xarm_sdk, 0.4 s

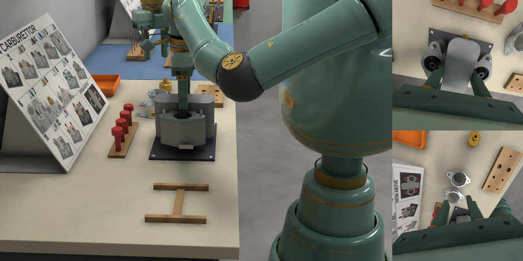R 398 -339 161, 0 0 -100, -97 -25 0, 40. L 367 -107 110, 0 0 -100, -28 -96 0, 60. Base. Camera 590 1008 529, -20 -89 -40, -98 22 -1
right.set_servo_cartesian([398.0, -338.8, 160.6, 179.9, 0.0, -75.5])
right.set_gripper_position(308)
left.set_servo_cartesian([366.9, -106.9, 110.0, 180.0, 0.0, -16.4])
left.set_gripper_position(462)
base.move(0.0, 0.0, 0.0)

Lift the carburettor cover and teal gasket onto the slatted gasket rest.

right.set_servo_cartesian([397.9, -338.7, 160.8, 179.9, 0.0, -75.5])
left.set_servo_cartesian([366.9, -106.6, 126.7, 180.0, 0.0, -16.5])
left.set_gripper_position(415)
